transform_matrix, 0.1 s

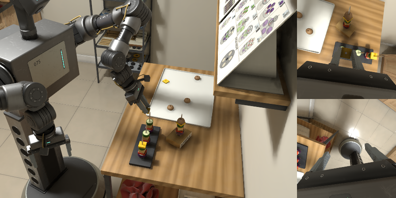R 403 -309 224, 0 0 -100, -57 -82 0, 110. L 539 144 180, 52 16 -84, 29 -96 -1, 31. Base. Camera 1005 -741 1053, -35 69 -63, 88 48 3
right matrix: 0.820 -0.573 -0.001 0.403 -0.573 -0.820 0.000 -0.309 -0.001 0.000 -1.000 0.224; gripper: 0.110
left matrix: 0.804 0.286 0.521 0.539 0.237 -0.958 0.160 0.144 0.545 -0.005 -0.839 0.180; gripper: 0.031
base: 0.000 0.000 0.000

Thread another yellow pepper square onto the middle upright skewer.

right matrix: 0.820 -0.573 0.000 0.402 -0.573 -0.820 0.001 -0.309 -0.001 -0.001 -1.000 0.224
left matrix: 0.805 0.284 0.522 0.544 0.236 -0.959 0.157 0.098 0.545 -0.003 -0.838 0.182; gripper: 0.000
